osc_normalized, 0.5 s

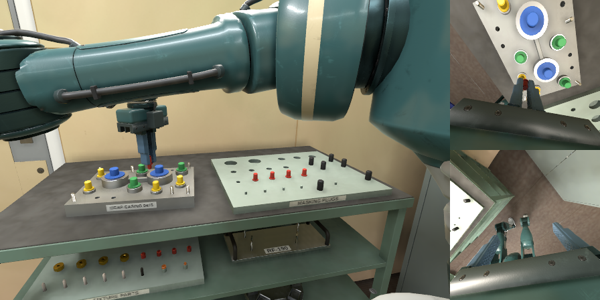R 341 -187 249, 0 0 -100, 0 -100 0, 110. L 168 566 113, 0 -1 -100, 99 -12 0, 10. Base. Camera -270 210 292, 90 33 -29, 34 -94 -1

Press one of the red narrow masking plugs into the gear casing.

[0.000, 0.000, 0.000, 0.000, 0.000, 0.000, -1.00, -0.403, 0.519, -0.179, 0.000, 0.000, 0.000, 1.00, 0.000, 0.000, 0.000]
